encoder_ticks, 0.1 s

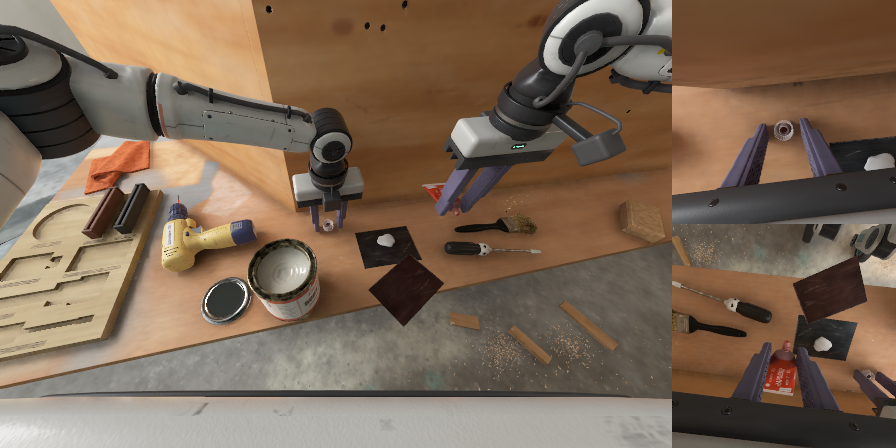R joints 117 52 -105 114 -77 86 -129, 431 -219 1058, 10 1 -99, -16 99 0, 36. L joints 102 10 -113 87 95 -70 88, 492 19 926, 14 3 -99, 20 -98 0, 46. Torso joints 401. Base. Head 0 52. Camera 146 0 1363, 62 0 -78, 0 -100 0
3376,2636,852,3343,1169,3021,580,36,3204,2162,764,3043,3124,1254,3044,46,401,0,0,2048,2048,2635

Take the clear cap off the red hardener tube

3376,2637,852,3344,1169,3021,580,33,3205,2162,765,3043,3124,1253,3043,6,401,0,0,2048,2048,2635
